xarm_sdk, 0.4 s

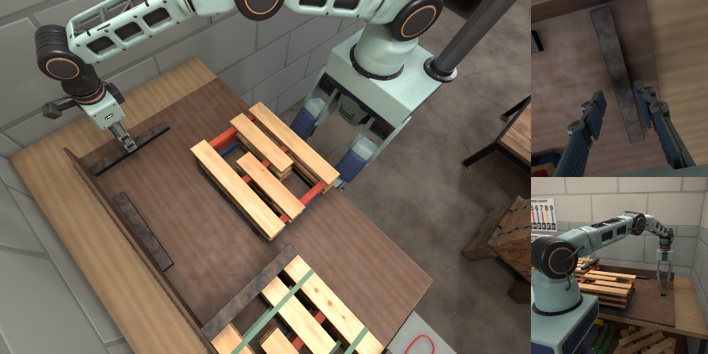R 656 -311 899, -1 -4 -100, 2 -100 4, 44. Base. Camera 686 197 1535, -34 -25 -91, -73 68 8
arm.set_servo_cartesian([656.3, -310.6, 899.1, 177.4, 0.7, 1.0])
arm.set_gripper_position(273)
base.move(0.0, 0.0, 0.0)

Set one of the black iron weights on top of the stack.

arm.set_servo_cartesian([654.4, -312.8, 884.6, 177.3, 0.4, 1.2])
base.move(-0.2, 0.0, 0.0)
